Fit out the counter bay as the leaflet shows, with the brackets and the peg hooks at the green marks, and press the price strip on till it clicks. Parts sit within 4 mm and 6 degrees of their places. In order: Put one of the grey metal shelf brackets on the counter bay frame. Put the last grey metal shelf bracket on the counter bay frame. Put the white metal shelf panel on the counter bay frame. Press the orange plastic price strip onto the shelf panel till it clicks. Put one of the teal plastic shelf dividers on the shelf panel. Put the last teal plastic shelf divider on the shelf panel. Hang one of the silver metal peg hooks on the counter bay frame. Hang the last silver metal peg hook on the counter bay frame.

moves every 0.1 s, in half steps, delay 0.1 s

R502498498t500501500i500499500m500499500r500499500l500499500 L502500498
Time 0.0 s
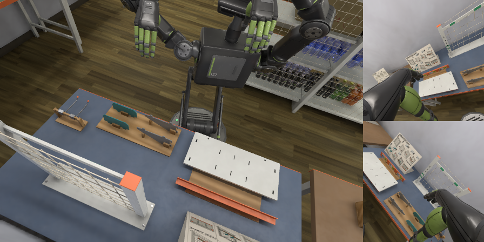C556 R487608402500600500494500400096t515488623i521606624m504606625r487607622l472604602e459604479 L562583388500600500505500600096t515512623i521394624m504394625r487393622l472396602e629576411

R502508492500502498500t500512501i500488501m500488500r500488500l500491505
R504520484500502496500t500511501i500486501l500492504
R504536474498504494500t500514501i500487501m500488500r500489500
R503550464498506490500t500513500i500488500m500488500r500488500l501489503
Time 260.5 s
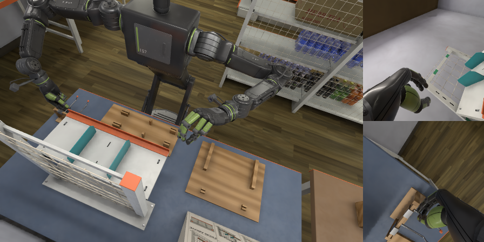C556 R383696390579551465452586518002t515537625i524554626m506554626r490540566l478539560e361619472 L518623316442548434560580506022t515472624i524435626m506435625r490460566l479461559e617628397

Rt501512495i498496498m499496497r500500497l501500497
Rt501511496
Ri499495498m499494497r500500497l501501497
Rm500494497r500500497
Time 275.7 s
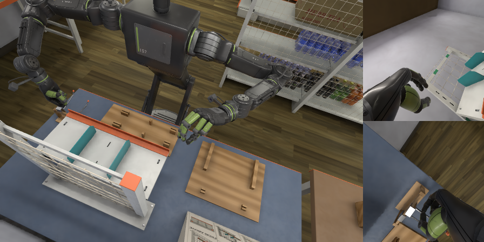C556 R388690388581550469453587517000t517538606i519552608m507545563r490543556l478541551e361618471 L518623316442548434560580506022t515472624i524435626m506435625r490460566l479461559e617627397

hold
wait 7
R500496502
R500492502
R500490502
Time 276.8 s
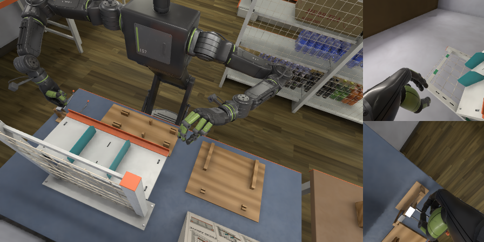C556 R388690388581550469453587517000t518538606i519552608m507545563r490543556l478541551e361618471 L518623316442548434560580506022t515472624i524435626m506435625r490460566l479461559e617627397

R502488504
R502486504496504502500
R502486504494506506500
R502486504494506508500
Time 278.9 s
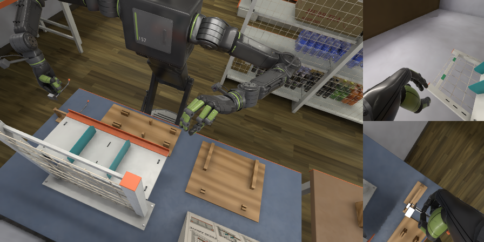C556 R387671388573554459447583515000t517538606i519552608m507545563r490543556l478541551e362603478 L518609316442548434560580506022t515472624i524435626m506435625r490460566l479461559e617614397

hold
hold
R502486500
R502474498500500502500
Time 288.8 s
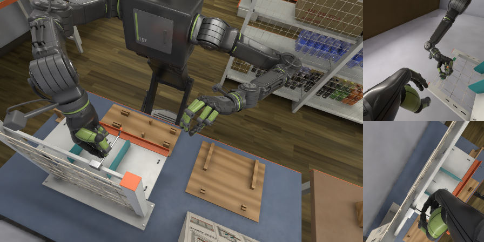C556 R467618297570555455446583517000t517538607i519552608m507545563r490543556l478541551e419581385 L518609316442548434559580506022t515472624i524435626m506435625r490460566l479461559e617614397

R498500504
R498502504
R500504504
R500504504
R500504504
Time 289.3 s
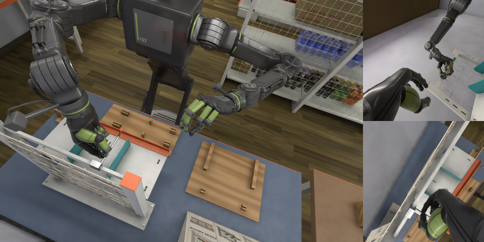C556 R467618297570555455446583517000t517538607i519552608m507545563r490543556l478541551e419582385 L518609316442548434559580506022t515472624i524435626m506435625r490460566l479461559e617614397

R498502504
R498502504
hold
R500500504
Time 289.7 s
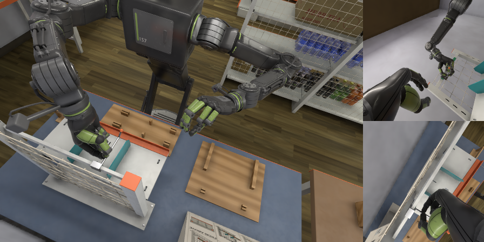C556 R467620297570555455446583517000t517537607i519552608m507545563r490543556l478541551e418582384 L518609316442548434559580506022t515472624i524435626m506435625r490460566l479461559e617614397

R500500504
R500502504
hold
R498496504
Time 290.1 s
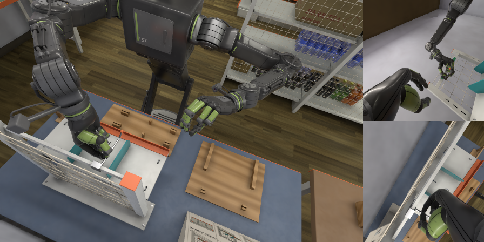C556 R467620297570555455446583517000t517537607i519552608m507545563r490543556l478541551e418582384 L518609316442548434559580506022t515472624i524435626m506435625r490460566l479461559e617614397

hold
hold
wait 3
Rt500502499i501496497
Rt500501500i500499500
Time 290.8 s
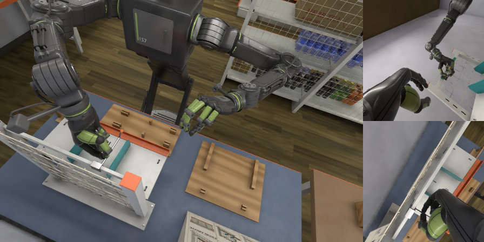C556 R467620297570555455446583517000t517537607i519552608m507545563r490543556l478541551e418582384 L518609316442548434559580506022t515472624i524435626m506435625r490460566l479461559e617614397

Rt500498500i500502500
Rt500496501i500504500
Rt500492500i499510500m500500502r500499501l500499501
Rt500495500i499509500m500499505r500499502l500499504
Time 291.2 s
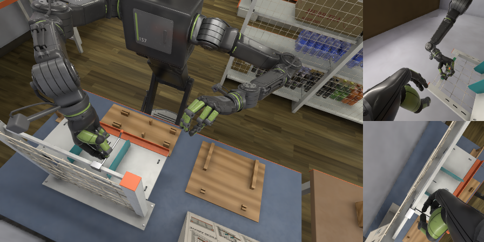C556 R467620297570555455446583517000t517535607i519555608m507545563r490543556l478541551e418582384 L518609316442548434559580506022t515472624i524435626m506435625r490460566l479461559e617614397

Rt500499499m500500506r500498506l500499503
Ri500501500m500500506r500499504l501499506
Rm500500505r500497504
Rm500499504r500499505l501499504
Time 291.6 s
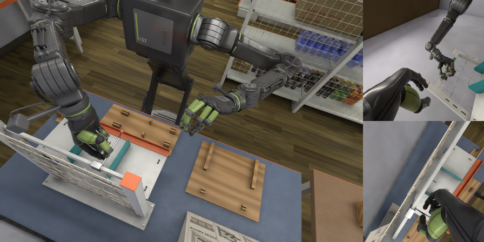C556 R467620297570555455446583517006t517532606i518562608m507545571r490541561l479539557e418582384 L518609316442548434559580506022t515472624i524435626m506435625r490460566l479461559e617614397

Rm500499503
hold
hold
R498498506r500500501
R496496508
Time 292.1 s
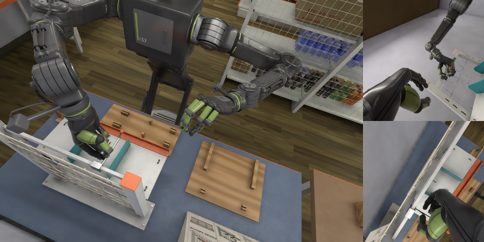C556 R467620297570555455446583517006t517532606i518562608m507544574r490540565l479539559e418582384 L518609316442548434559580506022t515472624i524435626m506435625r490460566l479461559e617614397

R492494508
R490492508
R488492510
R488490510
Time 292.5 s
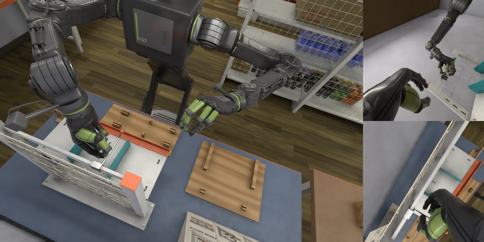C556 R466619298570555455446583517006t517532606i518562608m507544574r490540566l479539559e417582385 L518609316442548434559580506022t515472624i524435626m506435625r490460566l479461559e617614397

R490490508
R490490508
R492490508
R494492506
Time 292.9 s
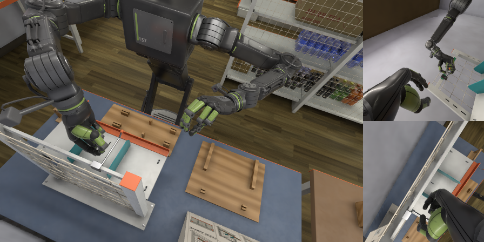C556 R463617299570555455446583517006t517532606i518562608m507544574r490540566l479539559e414581386 L518609316442548434559580506022t515472624i524435626m506435625r490460566l479461559e617614397

R496494506
R498496504
hold
hold
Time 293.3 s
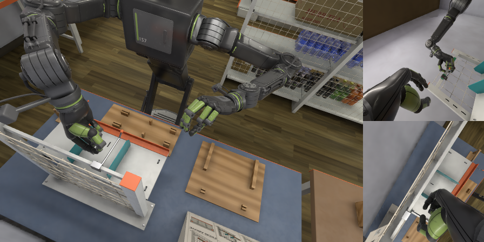C556 R463617299570555455446583517006t517532606i518562608m507544574r490540566l479539559e414581386 L518609316442548434559580506022t515472624i524435626m506435625r490460566l479461559e617614397

R492494518
R481488536
R469482554
R461482567
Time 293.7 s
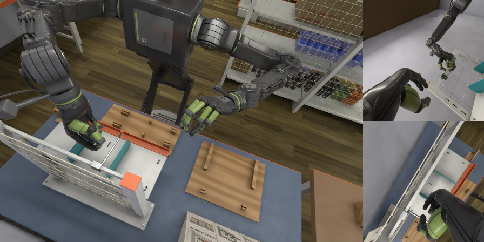C556 R461615304570555455446583517006t517532606i518562608m507544574r490540566l479539559e406579390 L518609315442548434559580506022t515472624i524435626m506435625r490460566l479461559e617614397

R451482575
R445486579502500498500e423490557
R439496579502498496500e423498563
R433504577502496494500e423512567
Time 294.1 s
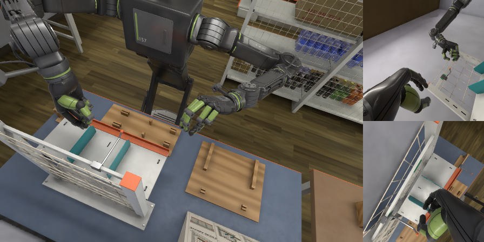C556 R451612317570555455447583517006t517532606i518562608m507544574r490540566l479539559e392577399 L518609316442548434559580506022t515472624i524435626m506435625r490460566l479461559e617614397

R429510579502496494500e427518571
R429510579502498494500
R431510577502498496500
R433508575500498496500
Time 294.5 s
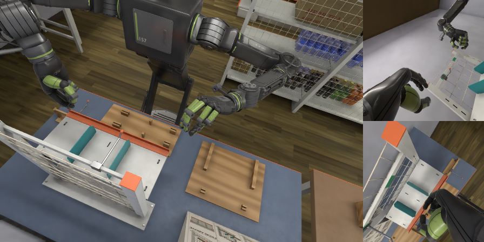C556 R437614334573552456450585517006t517532606i518562608m507544574r490540566l479539559e376581415 L518609316442548434559580506022t515472624i524435626m506435625r490460566l479461559e617614397

R437512575500498496500
R437522577502498496500
R437536573
R439548569
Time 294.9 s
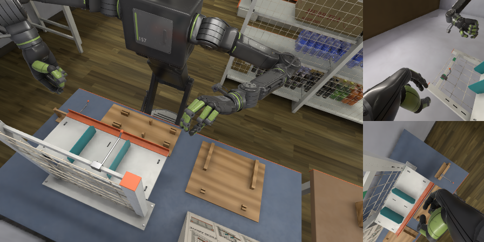C556 R423618350575550457453586517006t517532606i518562608m507544574r490540566l479539559e365587434 L518609316442548434559580506022t515472624i524435626m506435625r490460566l479461559e617614397

R445550569
R449546569e485524588
R449546569
R449548569
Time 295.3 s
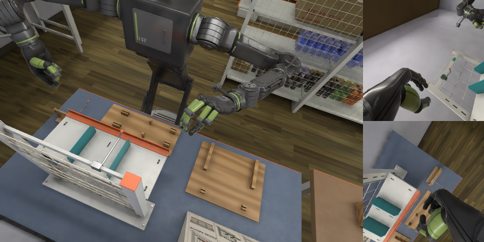C556 R410628365576549457453587517006t517532606i518562608m507544574r490540566l479539559e360594453 L518609316442548434560580506022t515472624i524435626m506435625r490460566l479461559e617614397

R451554567
R453558561
R459566549
R467576536
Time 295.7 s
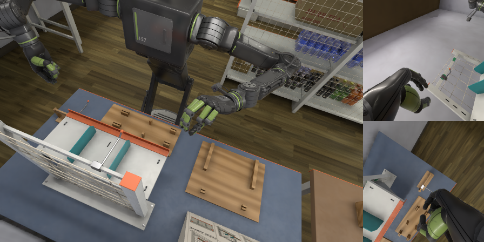C556 R398642381576549457453587517006t517532606i518562608m507544574r490540566l479539559e361600474 L518609316442548434559580506022t515472624i524435626m506435625r490460566l479461559e617614397

R482588522
R492596510
R496598502
R498598498
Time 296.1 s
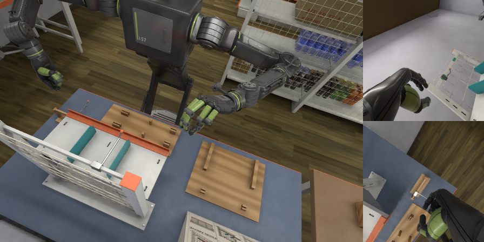C556 R394662385576549458453587517006t517532606i518562608m507544574r490540566l479539559e362603476 L518609316442548434560580506022t515472624i524435626m506435625r490460566l479461559e617614397

R498596500
R496594504
R502586504e494512470
R510578502
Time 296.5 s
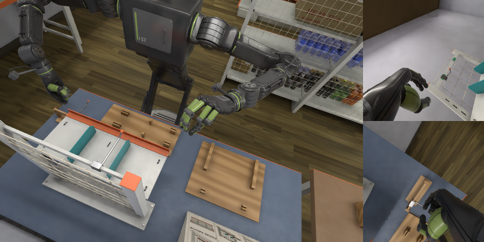C556 R394684385576549458453587517006t517532606i518562608m507544574r490540566l479539559e361607469 L518609316442548434560580506022t515472624i524435626m506435625r490460566l479461559e617614397

R514558496
R518538496
R510518496
hold
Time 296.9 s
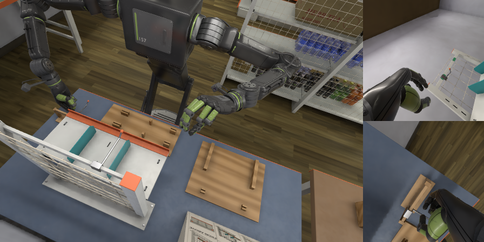C556 R397695384576550458453587517006t517532606i518562608m507544574r490540566l479539559e360609464 L518609316442548434560580506022t515472624i524435626m506435625r490460566l479461559e617614397

hold
hold
hold
R502498500
R502496498
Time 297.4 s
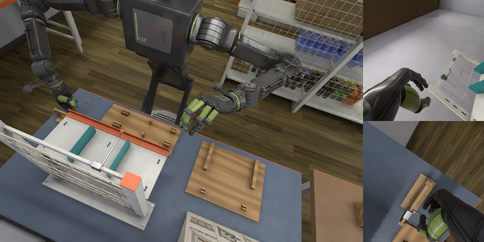C556 R397696384576550457453586517006t517532606i518562608m507544574r490540566l479539559e360609464 L518609316442548434560580506022t515472624i524435626m506435625r490460566l479461559e617614397

hold
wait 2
R502500502
R504500500
R508502500
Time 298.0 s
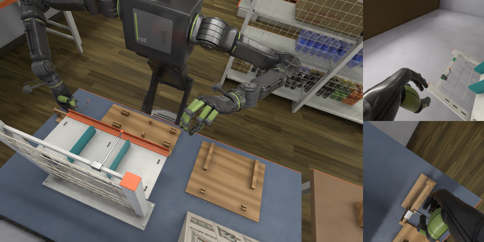C556 R397696383576550457453586517006t517532606i518562608m507544574r490540566l479539559e360609463 L518609316442548434560580506022t515472624i524435626m506435625r490460566l479461559e617614397

R508502500
R510504500
R512504498
R512506496
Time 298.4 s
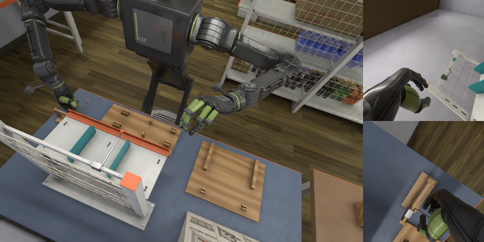C556 R399697383576550457453586517006t517532606i518562608m507544574r490540566l479539559e360610462 L518609316442548434560580506022t515472624i524435626m506435625r490460566l479461559e617614397

R510504496
R508504496
R506502498
R504502500
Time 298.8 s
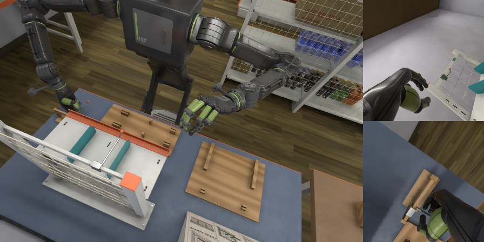C556 R401698382576550458453586517006t517532606i518562608m507544574r490540566l479539559e360611460 L518609316442548434560580506022t515472624i524435626m506435625r490460566l479461559e617614397

R502500500
hold
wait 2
R498498502
R498498504
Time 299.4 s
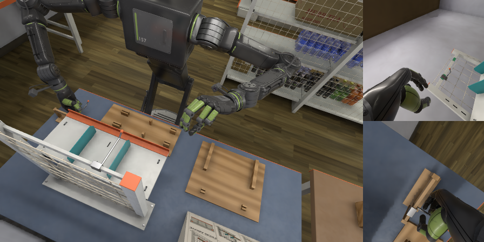C556 R402698381576550458453586517006t517532606i518562608m507544574r490540566l479539559e360611460 L518609316442548434560580506022t515472624i524435626m506435625r490460566l479461559e617614397

R498496504
R498496504
hold
R500498502
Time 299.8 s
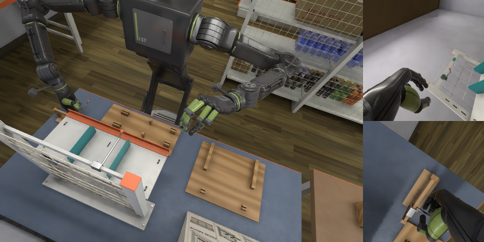C556 R401698382576550458453586517006t517532606i518562608m507544574r490540566l479539559e360611460 L518609316442548434560580506022t515472624i524435626m506435625r490460566l479461559e617614397

hold
hold
Rt500505500i500494499
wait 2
Ri501495500
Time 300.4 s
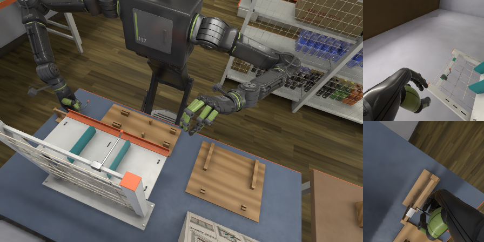C556 R401698382576550458453586517000t517536606i519557608m507544574r490540566l479539559e360611460 L518609316442548434560580506022t515472624i524435626m506435625r490460566l479461559e617614397

hold
Rt501496500i501495500
Rt501499499i500500499r500500499
Rt501502498i500498497m500500498r500500497l500501498
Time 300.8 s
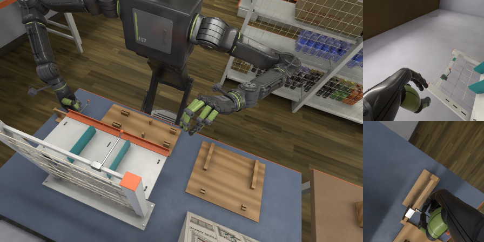C556 R401698382576550457453586517000t518535606i519552608m507544574r490540566l479539559e360611460 L518609316442548434560580506022t515472624i524435626m506435625r490460566l479461559e617614397

Rt500505498i500497498m500500497l501500497
Rt500504499m500500497r500500497l501500497
Rm500500497r500500497l501500498
Rt500503502i500500502m499500503r500500503l500500503
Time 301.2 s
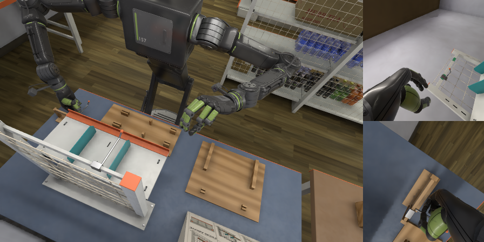C556 R401698382576550457453586517000t518539605i519551606m507544570r490540562l479539556e360611460 L518609316442548434560580506022t515472624i524435626m506435625r490460566l479461559e617614397

hold
Rt500494501i499511501m500499503r500501503
Rt500492500m500500502r500501501l500500501
Rt500492500
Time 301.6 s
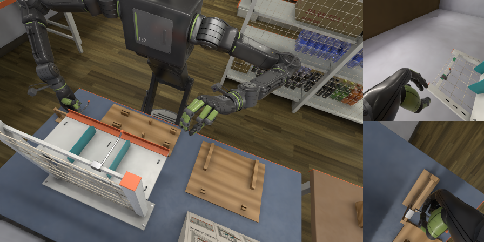C556 R401698382576550457453586517000t518537606i519556608m506543574r490540566l479539559e360611461 L518609316442548434560580506022t515472624i524435626m506435625r490460566l479461559e617614397

Rt500497500
hold
Rt500501500
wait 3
R502500502
hold
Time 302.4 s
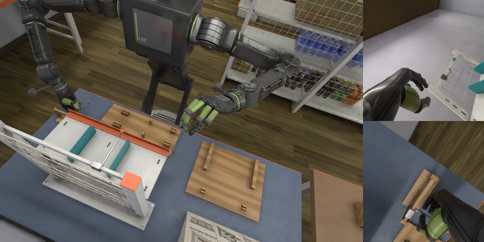C556 R401698382576550457453586517005t518532606i518562608m506543575r490541566l479539560e360611460 L518609316442548434560580506022t515472624i524435626m506435625r490460566l479461559e617614397

R504502500
R504502500
hold
R502500502
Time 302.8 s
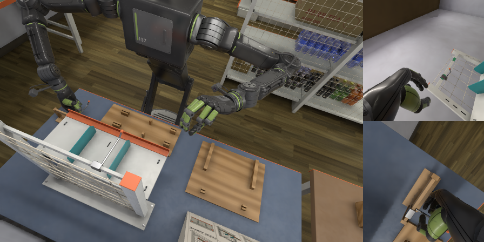C556 R402699382576550457453586517005t518532606i518562608m506543575r490541566l479539560e360611460 L518609316442548434560580506022t515472624i524435626m506435625r490460566l479461559e617614397

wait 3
Rt500504500i500495500
hold
Rt500504500i500495500
Ri501495500
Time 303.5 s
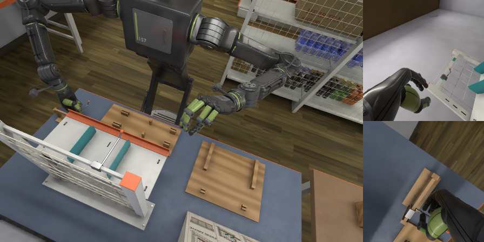C556 R402699382576550458453586517000t518536607i518558608m506543575r490541566l479539560e360611460 L518609316442548434560580506022t515472624i524435626m506435625r490460566l479461559e617614397

Ri501495500
Rt500497500
Rt500499498i500499498m500500499r500500499l500500499
Rt500501498i500498497m500500497r500500497l500500497
Rt500505498i500496498l501500497
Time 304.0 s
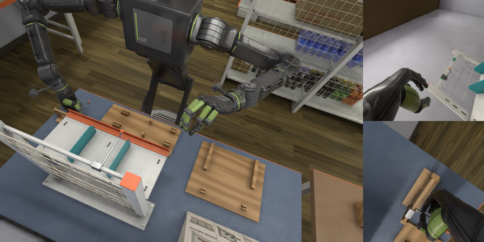C556 R402699382576550458453586517000t518535606i519553607m506543574r490540565l479539559e360611460 L518609316442548434560580506022t515472624i524435626m506435625r490460566l479461559e617614397

Rm500500497r500500497
Rm500500497r500500497l501501498
Rt501505498i501496498m500500497l500500498
Rm500500497r500500497l500500498
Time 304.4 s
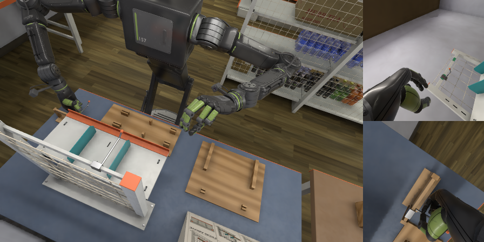C556 R402699382576550457453586517000t517536606i519552608m506544570r491540562l479540556e360611460 L518609316442548434560580506022t515472624i524435626m506435625r490460566l479461559e617614397

Rm500500497l500500498
R502496500m500500497r499500497l500501498
R502494500
R500492500m500500497r500501498l500501498
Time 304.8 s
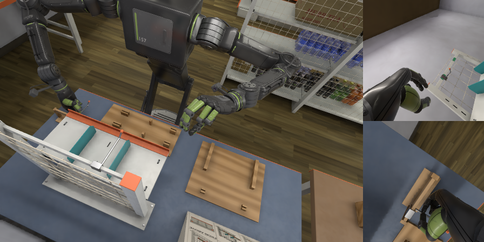C556 R402699382576550458453586517000t518537606i520552608m506544566r490540558l479540553e360611460 L518609316442548434560580506022t515472624i524435626m506435625r490460566l479461559e617614397

R498492500
R500492500
R500492500m500501499r499501499l500501499
hold
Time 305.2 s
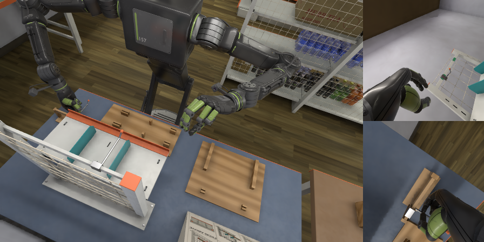C556 R402697382576550458453586517000t518537606i520552608m506544564r490541557l479541552e360611460 L518609316442548434560580506022t515472624i524435626m506435625r490460566l479461559e617614397

R500494500
R500492500r500502499
hold
hold
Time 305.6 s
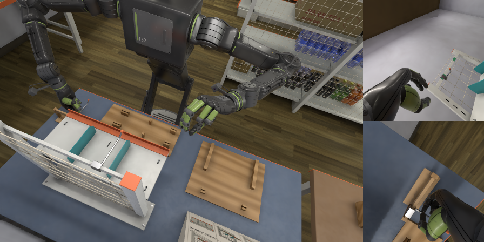C556 R402696382576550457453586517000t518537606i519552608m506545563r490543556l478542551e360611461 L518609316442548434560580506022t515472624i524435626m506435625r490460566l479461559e617614397

hold
R500496502
R500494502
R502494502
R502492502
